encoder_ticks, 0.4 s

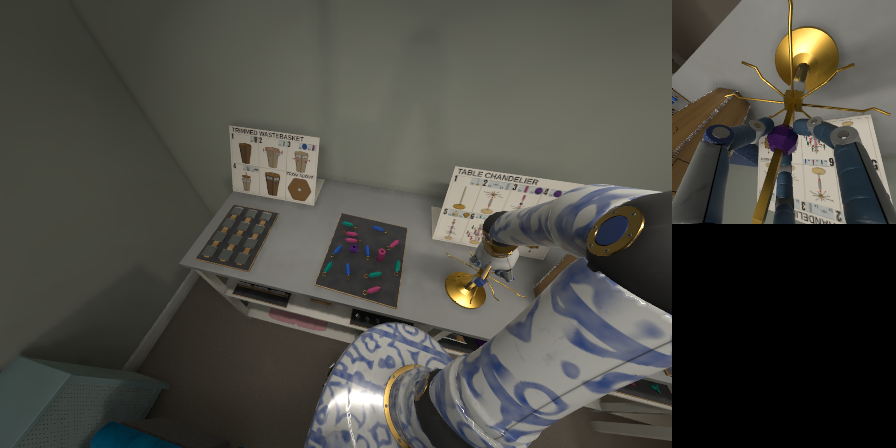R joints 17 13 8 130 -53 27 -1, 459 -148 1013, 27 -38 -89, 78 62 -2, 29, tips 0 -22 146, 17 11 145, -21 14 147. Torso joints 591. Base. Head 20 52. Camera 10 177 1608, 58 21 -79, 34 -94 0
2241,2195,2143,3528,1440,2350,2032,29,0,-22,146,17,11,145,-21,14,147,591,0,0,2048,2275,2640

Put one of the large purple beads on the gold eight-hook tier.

2205,2250,2117,3563,1212,2313,2277,14,0,-20,145,15,10,145,-13,8,144,591,0,0,2048,2275,2640
